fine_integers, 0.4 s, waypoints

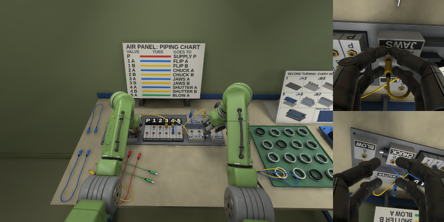R 571 -205 167, 27 7 -96, -26 97 0, 21, tips 18 -18 147, 18 18 147, -18 18 147, -18 -19 147. L 621 169 78, 22 1 -97, 0 100 1, 0, tips 18 7 147, 18 -9 147, -18 -13 147, -18 13 148. Base. Head 0 46. Camera 115 0 743, 70 0 -72, 0 -100 0
57093,-20527,16658,-3752,28368,528,2089,1815,-1841,14663,1842,1848,14680,-1842,1811,14666,-1842,-1857,14654,62125,16895,7804,-57,29166,83,0,1838,726,14675,1842,-861,14684,-1842,-1328,14710,-1842,1347,14763,0,0,0,5,7979

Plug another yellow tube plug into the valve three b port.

57071,-20558,16694,-3753,28370,530,2093,1816,-1864,14671,1842,1881,14690,-1842,1844,14676,-1842,-1890,14664,62081,16869,7186,-54,29168,82,0,1838,30,14598,1842,39,14668,-1842,-1283,14621,-1842,1194,14680,62,1,0,5,8070
